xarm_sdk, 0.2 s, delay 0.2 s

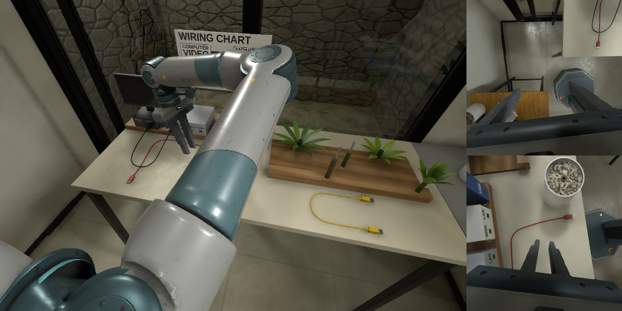R 598 -140 897, -9 -22 -97, -92 40 -1, 25. L 403 382 1086, 0 0 -100, 0 -100 0, 128. Base. Camera 46 -344 1397, 72 7 -69, 9 -100 0
right.set_servo_cartesian([598.1, -139.6, 896.9, -179.7, -14.0, -113.8])
right.set_gripper_position(165)
left.set_servo_cartesian([403.5, 382.4, 1085.9, 179.9, 0.1, 0.1])
left.set_gripper_position(850)
base.move(0.0, 0.0, 0.0)

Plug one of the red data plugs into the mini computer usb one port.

right.set_servo_cartesian([557.6, -172.0, 892.1, -180.2, -14.7, -148.0])
left.set_servo_cartesian([403.3, 382.2, 1086.2, 180.0, 0.0, 0.1])
base.move(0.1, 0.0, 0.0)
